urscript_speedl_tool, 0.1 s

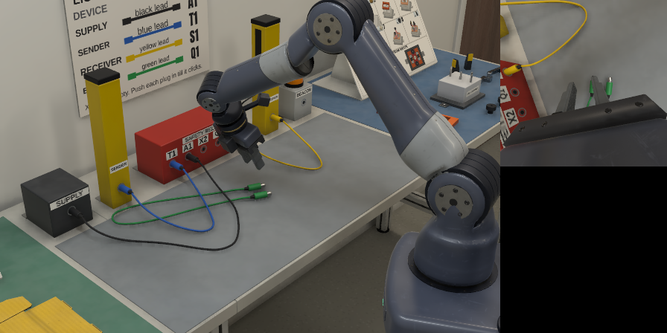R 2 789 1440, 34 89 30, 66 0 -76, 31. Base. Camera 1660, 0 49 87, 100 1 0

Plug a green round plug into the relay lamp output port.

speedl(in_tool([-0.037, 0.025, 0.027, -0.30, 0.00, 0.63]), a=5)
rq_move(182)
set_base([0.000, 0.000, 0.00])
